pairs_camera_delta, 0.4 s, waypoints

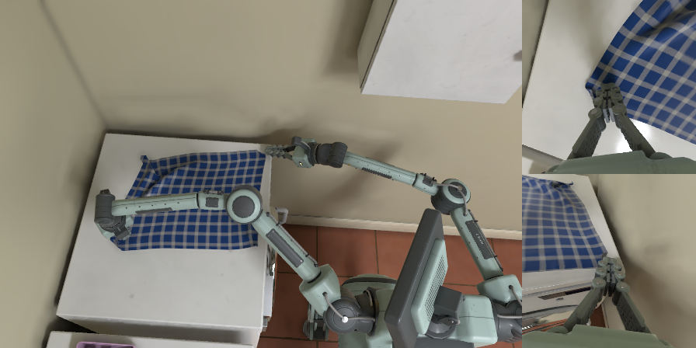R 33 -77 1390, -79 -9 61, 42 -79 43, 0. L -406 179 1249, -11 38 92, 80 -52 31, 0. Camera 2070, 3 -47 -88

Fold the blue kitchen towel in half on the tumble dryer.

R: position x=-8 y=-1 z=-25 rotation rx=+0.0 ry=+0.3 rz=-0.2 grip=+24 | L: position x=-1 y=+2 z=+3 rotation rx=+0.1 ry=+0.2 rz=+0.0
